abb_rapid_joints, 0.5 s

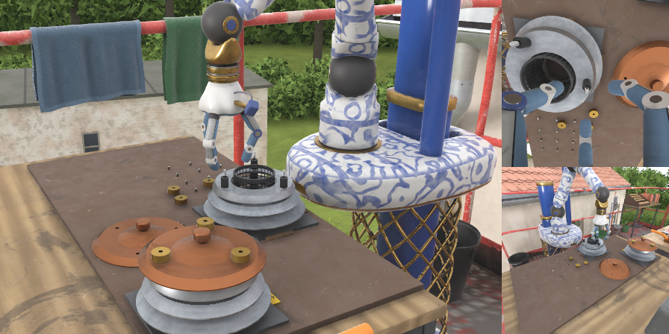R joints -54 20 -46 111 18 56 23, 449 110 956, 0 1 -100, 92 -40 -1, 65, tips 0 -40 147, 36 20 147, -35 21 147. Torso joints 495. Base. Camera 955 1092 1361, -46 -81 -36, -87 50 0
MoveAbsJ [-54.0,20.2,-45.8,111.4,18.0,55.7,23.3], vmax, fine, tool0;
g_MoveTo 64.9;
Set_thumb [0.0,-39.6,146.7];
Set_index [35.5,20.3,146.7];
Set_middle [-35.2,20.6,146.6];
Set_torso [494.6];
Set_base [0.0,0.0,0.0];

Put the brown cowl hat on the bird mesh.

MoveAbsJ [-37.7,40.6,-39.6,86.7,28.2,63.0,14.1], vmax, fine, tool0;
g_MoveTo 47.5;
Set_thumb [0.0,-30.9,146.7];
Set_index [28.0,16.1,146.7];
Set_middle [-27.6,15.8,146.4];
Set_base [0.0,-0.1,0.0];
